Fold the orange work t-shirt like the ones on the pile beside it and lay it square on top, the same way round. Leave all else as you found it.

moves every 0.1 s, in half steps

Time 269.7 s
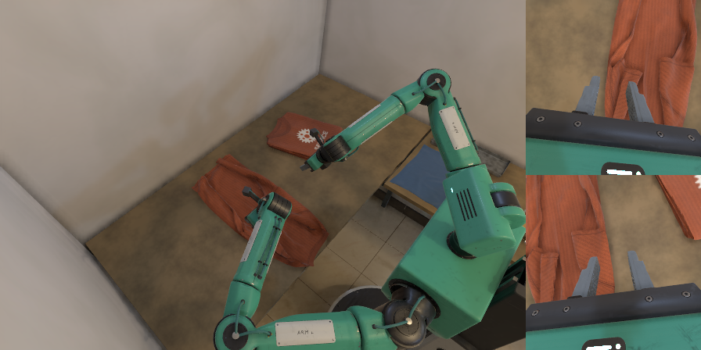C551 R536752460461585536568499574040e637672475 L484752402461585537569500573037e480710292

R462548511488500489500 L509554537488500489500
R462552511488500489505 L511558536488500489500
R460560512488498487500e441544497 L509562537488500487505
R460564512488498487506 L507566538488500487504
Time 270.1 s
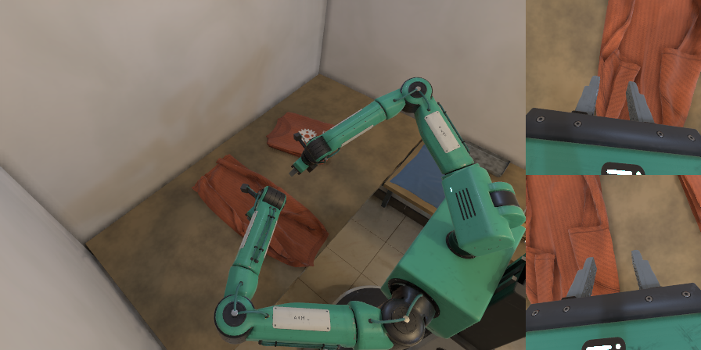C551 R526764463470591528567499574050e626680475 L485765410469591528569501573042e479714304

R462566511488500487500 L506568534488498487500
R465566510485500486500e468536497 L504570528485498486500e505526553
R469564509486500487500e448560492 L503568524487500485500e506526548
R471562508490500486500e452572493 L502564520488500487500
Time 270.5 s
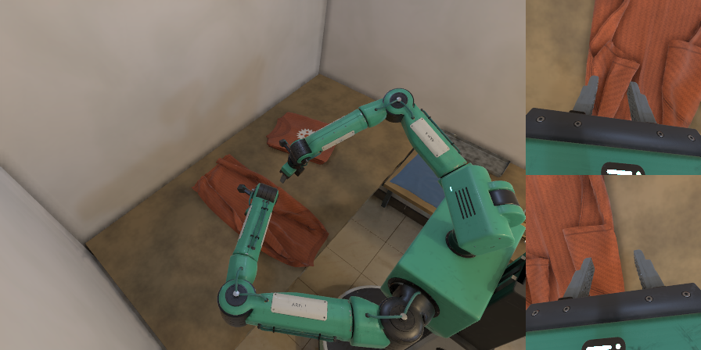C551 R518779465479596519567500574056e615691473 L485781417480596519568500573041e480720315

R477562507490500488500 L501562516488500489500
R481554508491500490505 L498556515491500490500
R487548506491500492500 L499550511491500492500
R490540503492500494500 L500540508494500493500
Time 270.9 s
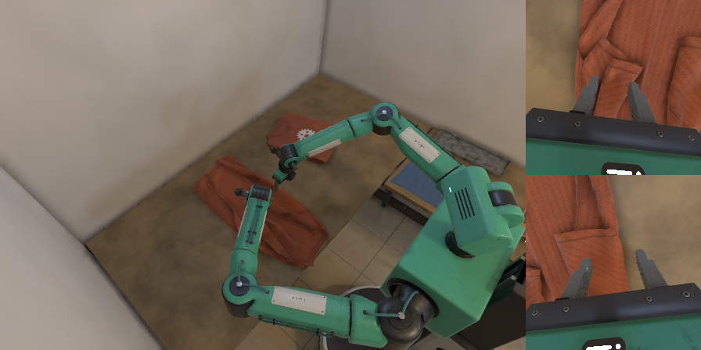C551 R513792467488599511567500574061e607704471 L485794421488599511568501573041e482726323

R497522503497500497497 L501522504496500495500
R500506500499500498500
hold
hold
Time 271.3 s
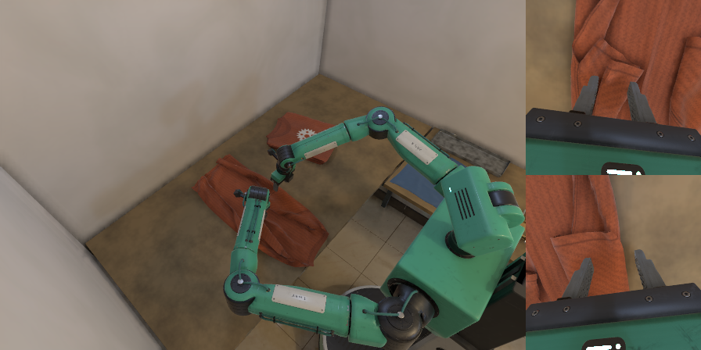C551 R512795467490599509567499574058e605707471 L485797421490599509568500573041e482728324

hold
hold
hold
R502506499 L502508499
R502516499 L501518502
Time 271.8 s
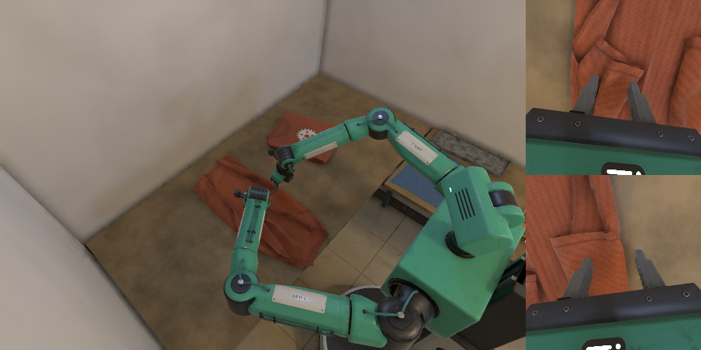C551 R512796467490599510567499574058e605707471 L485798421490599509568500573041e482728324

R499526498498500499500 L501526502498500499500
R499528498 L501528502
R499530498498500499500 L498528501498500499500
R501530498 L498528501
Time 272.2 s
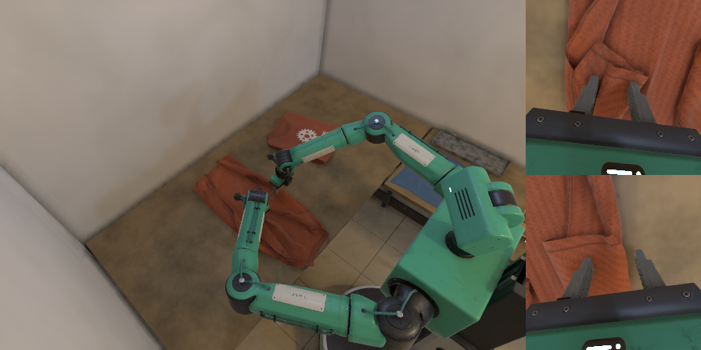C551 R512803467492599508567500574058e603712470 L484805422491599507568501573041e483732326

R501526498499500498500 L500526500499500498500
R500520500499500498492 L500520500499500498496e505510509
R502510499 Le503500510
R505502503500500500491 L499500498500500500493
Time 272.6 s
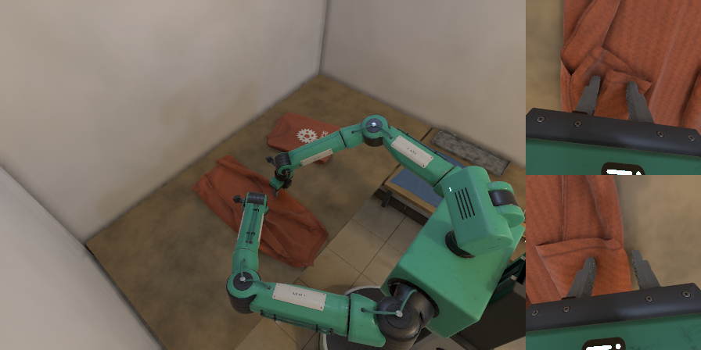C551 R512807467493599507567500574044e602715469 L484809422493599507568500573030e484733327

R507498504 L499498496
R505496503500500500492 L499498496500500500495
R504498501 L499498496
R505498503500500500493 L499498496500500500495
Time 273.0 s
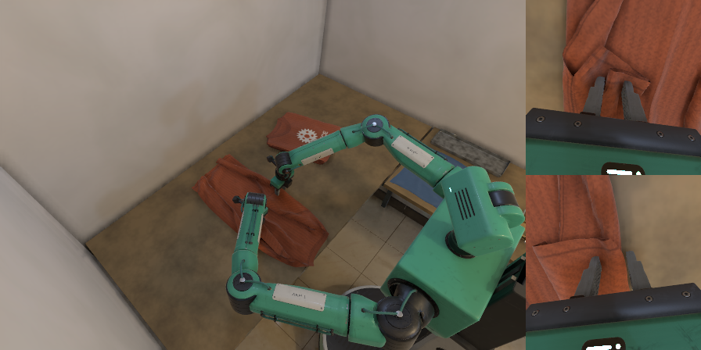C551 R512807468493599507567499574029e602715470 L483809421493599507568500573019e483733326

R507498502 L499498496
R507496502500500500491 L501498496501500502495
R505498503 L501498496
R505498503500500500494 L499498496500500500495
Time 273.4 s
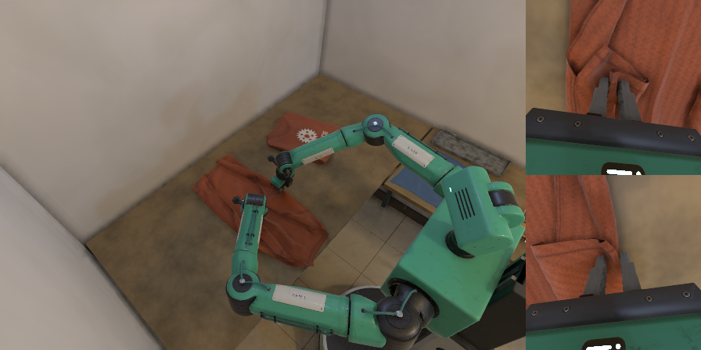C551 R513807469493599507567499574014e603715470 L482809420492599507568500573010e483733326

R505498503 L499498496
R505498503501500502494 L499498496500500500497
R505498503 L499498496
R505498503500500500495 L499498496500500500495
